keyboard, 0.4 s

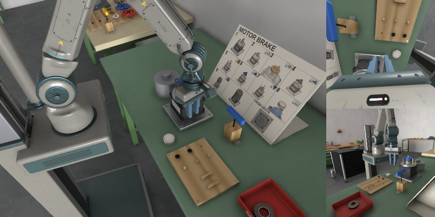R 55 600 590, 0 100 -1, -80 -1 -60, 21. Base. Camera 737, -6 70 72, 100 8 0

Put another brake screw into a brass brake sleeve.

> a11 f63 s59 i1 q45
